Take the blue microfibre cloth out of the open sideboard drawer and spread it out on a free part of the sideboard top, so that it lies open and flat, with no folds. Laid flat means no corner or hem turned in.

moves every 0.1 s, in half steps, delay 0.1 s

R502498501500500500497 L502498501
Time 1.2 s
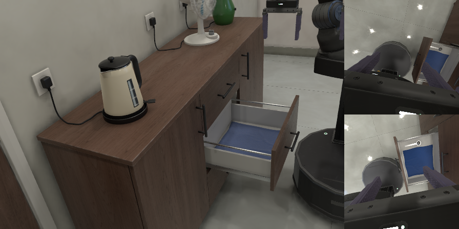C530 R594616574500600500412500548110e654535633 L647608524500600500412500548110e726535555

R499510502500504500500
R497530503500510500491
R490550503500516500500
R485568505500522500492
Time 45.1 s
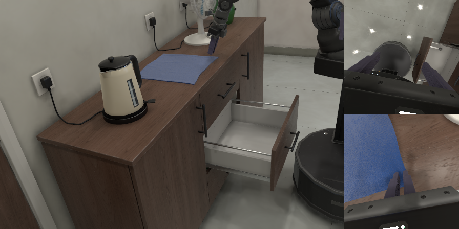C530 R530652655471594519555500583011e619543622 L647608524500600500412500548110e726535555

R502498501
hold
R503494499500498500507
R506482490
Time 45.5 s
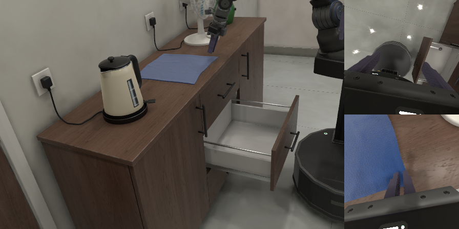C530 R530652655471594519555500584011e619543622 L647608524500600500412500548110e726535555

R512466477498498499520
R518450466497496497500
R522436457497496497527
R527424451499496497500
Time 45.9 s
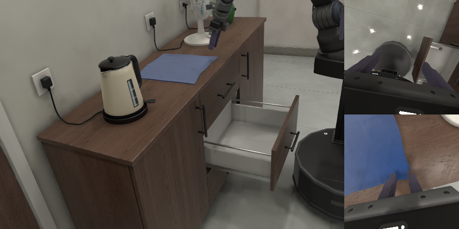C530 R533642648472595517552500585037e628540629 L647608524500600500412500548110e726535555

R528416447500494496525
R529414445498494495500
R528418447498496495517
R525428454498496495500
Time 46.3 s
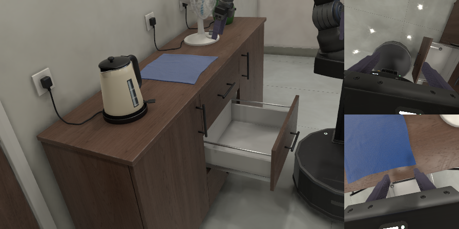C530 R539623636474595515549500587071e639539638 L647608524500600500412500548110e726535555

R520442461498496495505
R514458471497496497500
R510474480
R508486490
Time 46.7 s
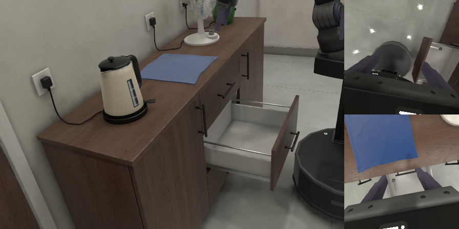C530 R542614630475596513547500588076e641539639 L647608524500600500412500548110e726535555

hold
hold
hold
hold
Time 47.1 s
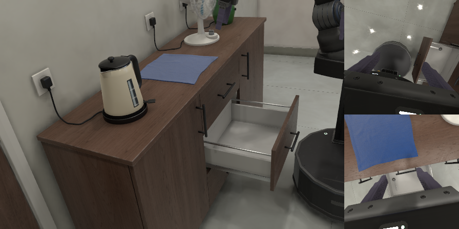C530 R543613629476596513547500588076e641539639 L647608524500600500412500548110e726535555

hold
hold
hold
hold
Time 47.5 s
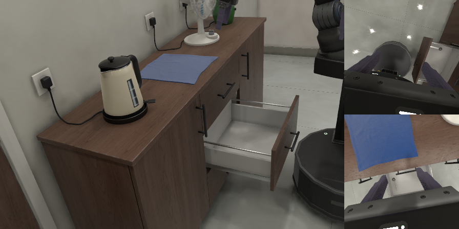C530 R543613629476596513547500588076e641539639 L647608524500600500412500548110e726535555

hold
hold
hold
hold
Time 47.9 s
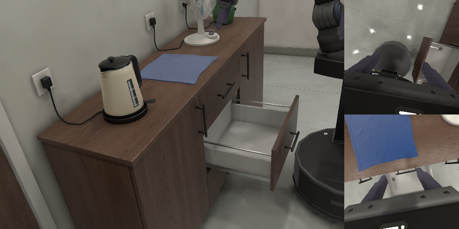C530 R543613629476596513547500588076e641539639 L647608524500600500412500548110e726535555

done
